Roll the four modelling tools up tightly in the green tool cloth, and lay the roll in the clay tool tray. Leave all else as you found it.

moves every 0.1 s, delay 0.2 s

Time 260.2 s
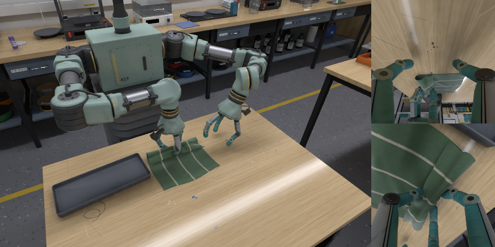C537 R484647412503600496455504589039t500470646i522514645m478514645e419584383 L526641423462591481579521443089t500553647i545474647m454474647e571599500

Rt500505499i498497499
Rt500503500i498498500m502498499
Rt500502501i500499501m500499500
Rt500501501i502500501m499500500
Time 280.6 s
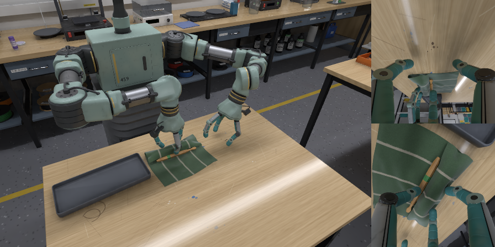C537 R483644413501600500455500589054t500465647i530518647m469518647e419582383 L526641423462591481579521443089t500553647i545474647m454474647e571599500

Rt500505500i495497500m504498500
Rt500505500i495497500m504498500
Rt500505500i495497500m504498500
Rt500505500i495497500m504498500
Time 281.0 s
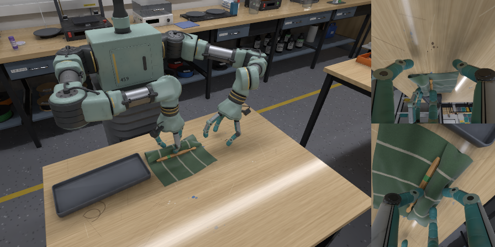C537 R483644413501600500455500589042t500472646i524514647m473516647e419582383 L526641423462591481579521443089t500553647i545474647m454474647e571599500

Rt500505500i495497500m504497500
Rt500505500i495497500m504497500
Rt500505500i495497500m504497500
Rt500505500i495497500m504498500
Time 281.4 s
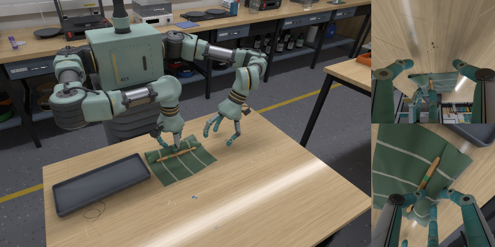C537 R483644413501600500455500589030t500478646i518511647m478513647e419582383 L526641423462591481579521443089t500553647i545474647m454474647e571599500

Rt500505500i495497500m504498500
Rt500505500i495497500m504498500
Rt500505500i495497499m504498500
Rt500505500i495497499m505498500
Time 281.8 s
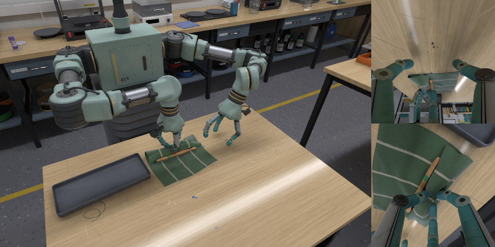C537 R483644413501600500455500589019t500483647i513508647m482510647e419582383 L526641423462591481579521443089t500553647i545474647m454474647e571599500

Rt500506500i495496500m505497500
Rt500506500i498498500m505497500
Rt500507499i500499499m505497500
Rt500507499m505497500
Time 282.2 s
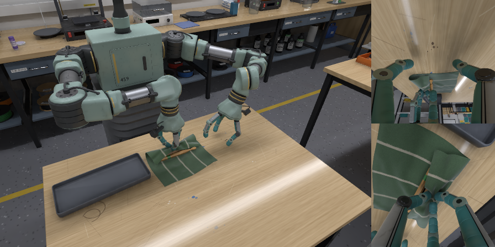C537 R483644413501600500455500589010t500488648i509507648m487508647e419582383 L526641423462591481579521443089t500553647i545474647m454474647e571599500

Rt500506499m505497499
Rt500506499m506496499
Rt500507499m506496499
Rt500505497i496497498m505496497
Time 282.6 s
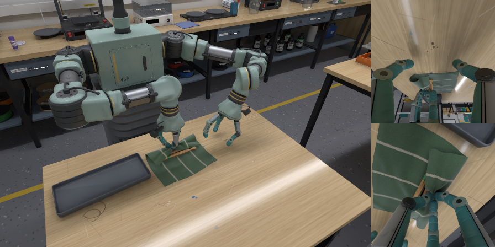C537 R483644413501600500455500589004t500493648i510506647m490507648e419582383 L526641423462591481579521443089t500553647i545474647m454474647e571599500

Rt500507496i494496497m508494495
Rt500508496i494496497
hold
R498498500
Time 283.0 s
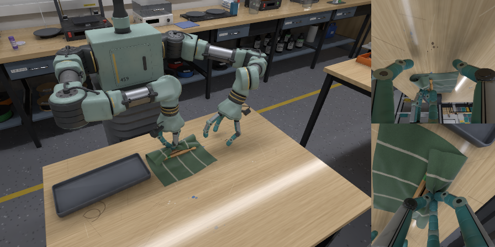C537 R483644413501600500455500589003t500493648i509506647m491507648e419582383 L526641423462591481579521443089t500553647i545474647m454474647e571599500

R498496500
R498494500
R499492500
R499491500
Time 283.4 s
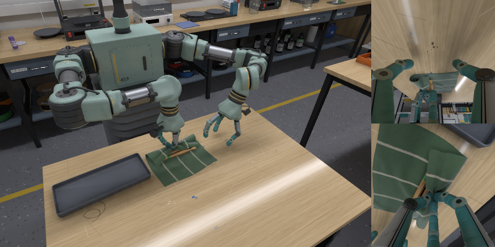C537 R483644413501600500455500589003t500494648i508506646m491507648e419582383 L526641423462591481579521443089t500553647i545474647m454474647e571599500

R500491499
R500493498
R501494497
R501496497
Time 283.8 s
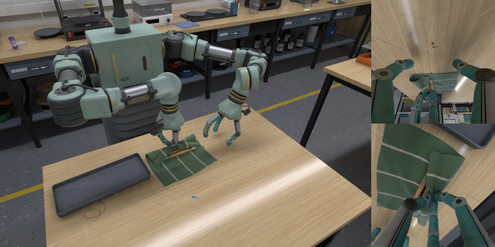C537 R484641412501600500455500589003t500494648i508506646m491507648e419580383 L526641423462591481579521443089t500553647i545474647m454474647e571599500

R500497498500500500500
hold
hold
R499497500500502500500
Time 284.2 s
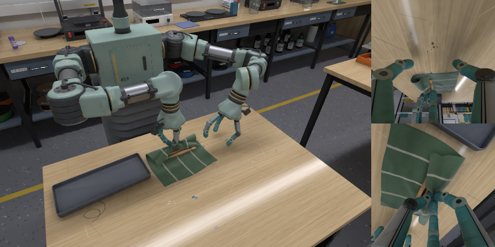C537 R484640411500600500455500589003t500494648i508506646m491507648e419579383 L526641423462591481579521443089t500553647i545474647m454474647e571599500

R500495500500504500500
R501493499500506500500
R501493499500507500500
R501493498500509500500
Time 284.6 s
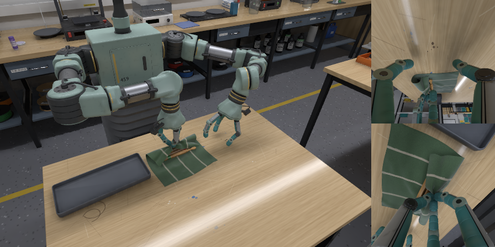C537 R484639411500600500458500591003t500494648i508506646m491507648e419578383 L526641423462591481579521443089t500553647i545474647m454474647e571599500

R501494498500510500500
R502496496500510500500
R502497496500508500500
R501498497500505500500
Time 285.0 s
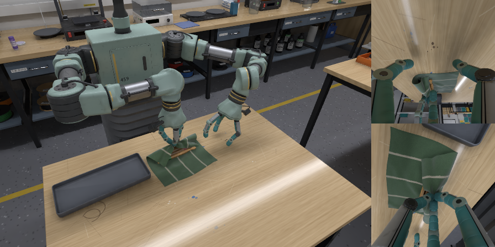C537 R485637410500600500469500595003t500494648i508506646m491507648e420578384 L526641423462591481579521443089t500553647i545474647m454474647e571599500

hold
R499499500
hold
hold
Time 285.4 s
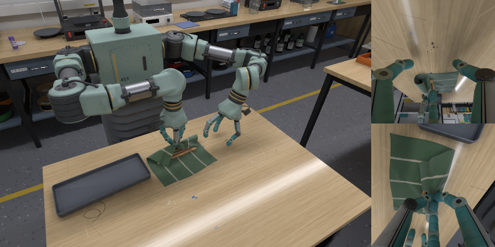C537 R486637409500600500475500597003t500494648i508506646m491507648e420578384 L526641423462591481579521443089t500553647i545474647m454474647e571599500

R500499498
R502500496
R502501495501500500500
R502501495
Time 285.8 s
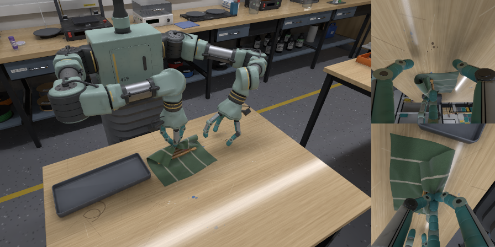C537 R486637408500600500475500597003t500494648i508506646m491507648e420578384 L526641423462591481579521443089t500553647i545474647m454474647e571599500

R501502495501500500500
R501502495501500501500
R501503496502500501500
R501503497502500501500
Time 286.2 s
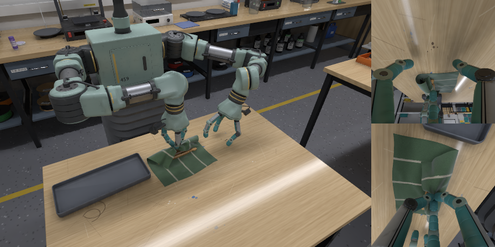C537 R488638406500600502475498597003t500494648i508506646m491507648e421579384 L526641423462591481579521443089t500553647i545474647m454474647e571599500

R501504497502500501500
R500504497502500501500
R500505497
R500505498502500500500
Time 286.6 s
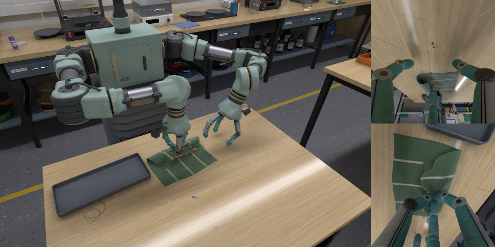C537 R488640405498600504475495597003t500494648i508506646m491507648e422580384 L526641423462591481579521443089t500553647i545474647m454474647e571599500

R500505499502500501500
R499505499502500501500
R499503500
hold
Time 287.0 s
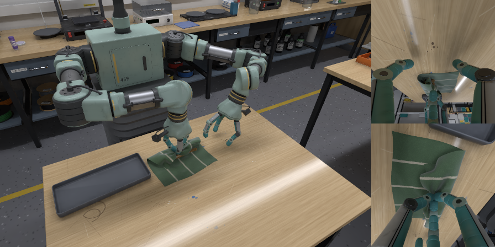C537 R489642404497600507475492596003t500494648i508506646m491507648e422582384 L526641423462591481579521443089t500553647i545474647m454474647e571599500

hold
hold
Lt500510500i491505500m492495500
Lt500509500i496502502m490494499
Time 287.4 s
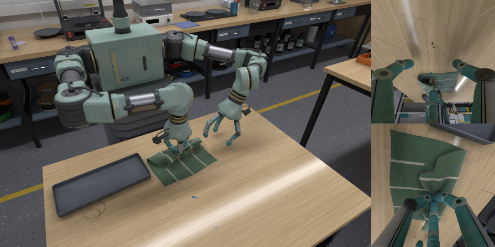C537 R489643404496600508475492596003t500494648i508506646m491507648e422582384 L526641423462591481579521443089t500553647i545474647m454474647e571599500

Lt500509500i492505501m490494499
Lt500506500i492505500m492495499
Lt500506500i491505499
Lt500505500i492505499m496497500
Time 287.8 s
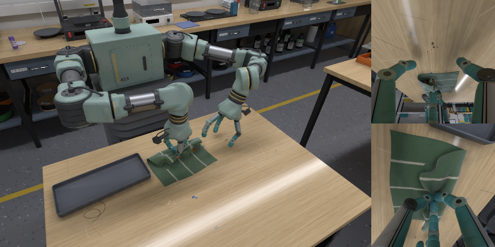C537 R489643404496600508475492596003t500494648i508506646m491507648e422582384 L526641423462591481579521443098t500562647i539477648m444468646e571599500

Lt500505500i493504500m496498500
Lt500505500i493504500m496498500
Lt500505500i493504500m496498500
Lt500505500i493504499m496498500
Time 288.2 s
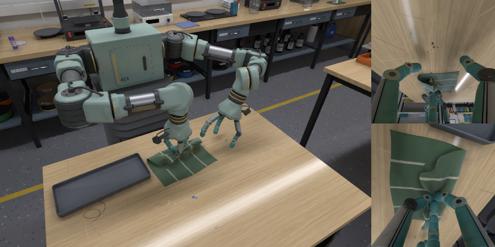C537 R489643404496600508475492596003t500494648i508506646m491507648e422582384 L526641423462591481579521443100t500569647i529483647m439464646e571599500

Lt500505500i492504499m496498500
Lt500505499i492504498m496498499
Lt500506499i493504498m496498499
Lt500506499i493504498m496498499
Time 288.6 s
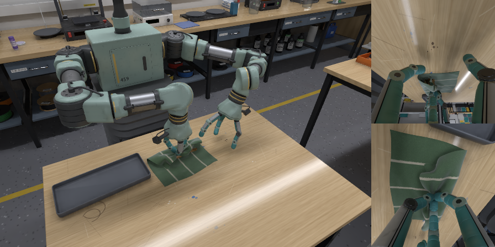C537 R489643404496600508475492596003t500494648i508506646m491507648e422582384 L526641423462591481579521443102t500576647i521488647m434462646e571599500

Li493504498
Lt500505498i494504498m497498499
Lt500506498i494504498
Li494504498m498498500
